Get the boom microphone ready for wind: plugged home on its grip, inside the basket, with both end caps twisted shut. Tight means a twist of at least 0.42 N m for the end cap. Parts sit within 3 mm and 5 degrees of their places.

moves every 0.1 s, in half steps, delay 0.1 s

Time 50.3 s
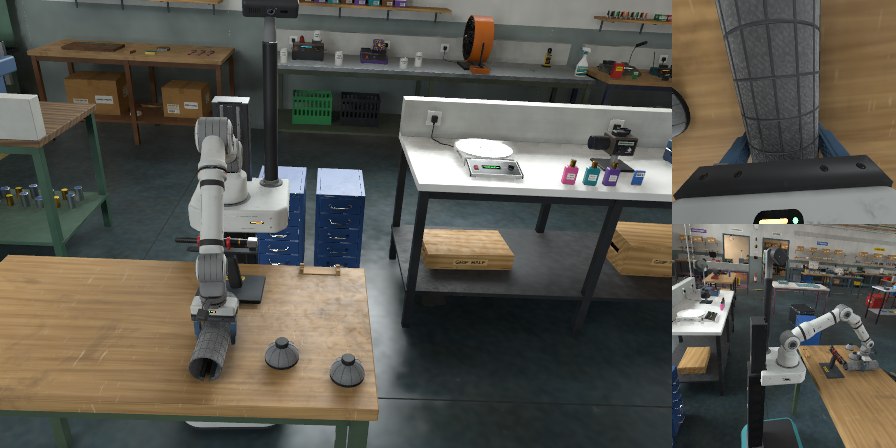C527 R431732519501600501400501499079e421612588

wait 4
R501488501
R501474501
R500456500
R496446498
R487444501
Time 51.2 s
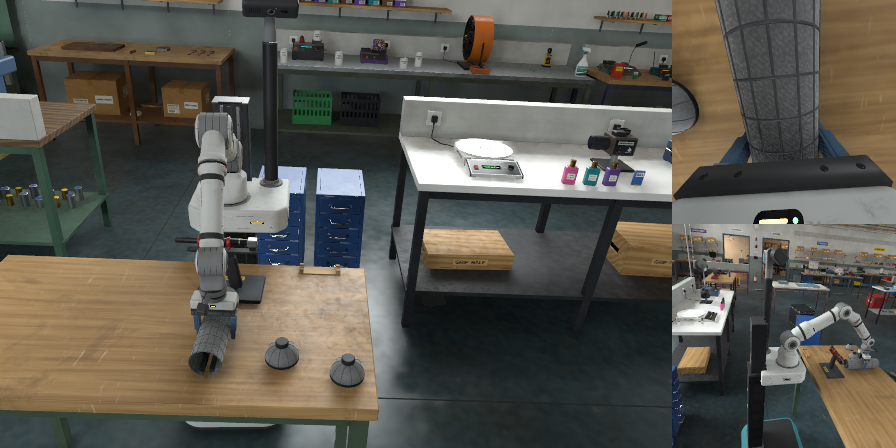C527 R431726519501600500400501499079e421610590

R477446505
R464450506
R453454506
R443460504
R438462504
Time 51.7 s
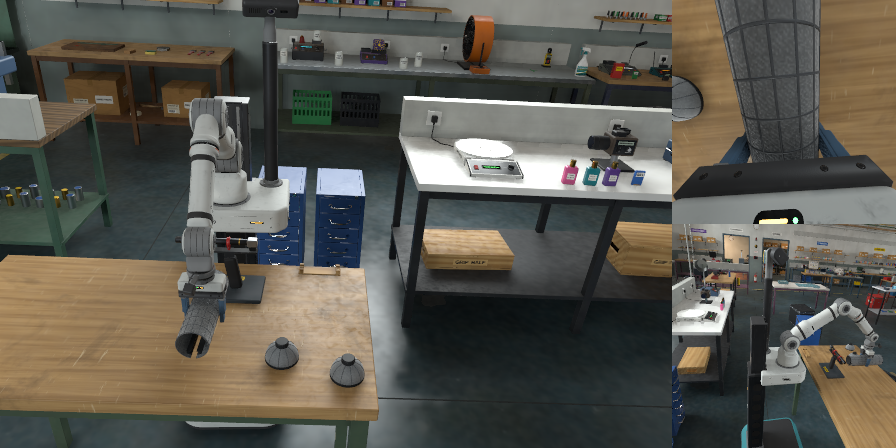C527 R423714520501600500400501499079e417601595

R436464505
R438466507
R436468508
R436468511
R442468511
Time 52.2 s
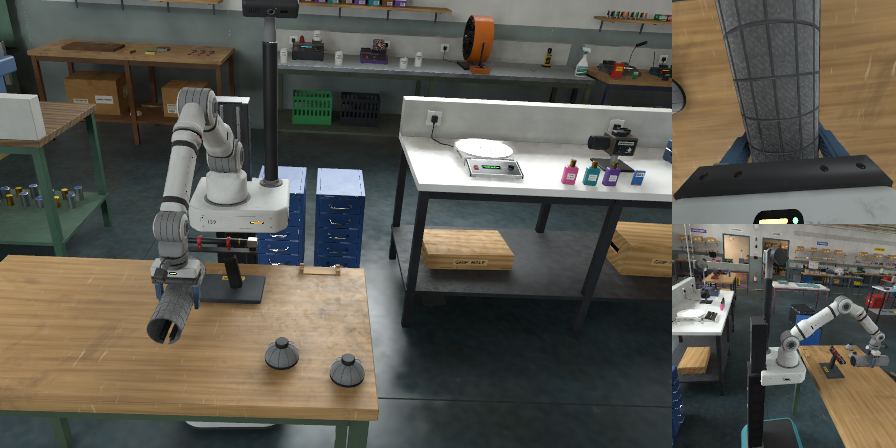C527 R406705521501600501400501499079e408596599

R449468507
R460474505
R469480502
R484488501
R494494500
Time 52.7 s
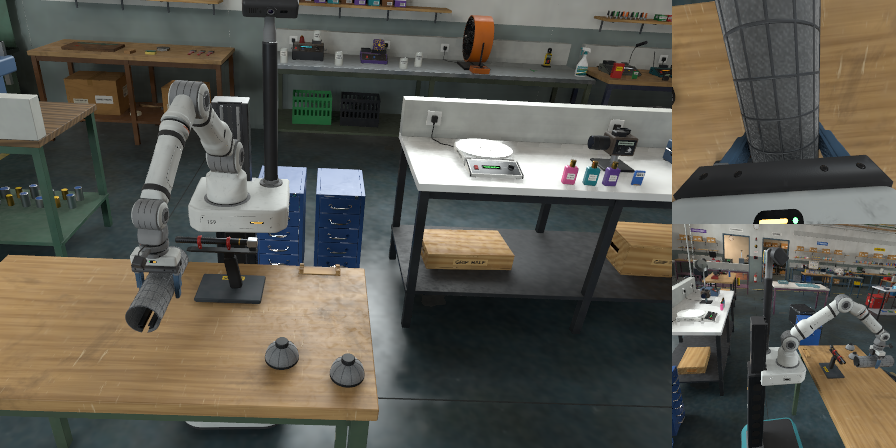C527 R395699523501600501400501499079e403592602

hold
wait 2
R493498504500494500500
R484496507500488500500
R474496511500480500500
R470496515500474500500
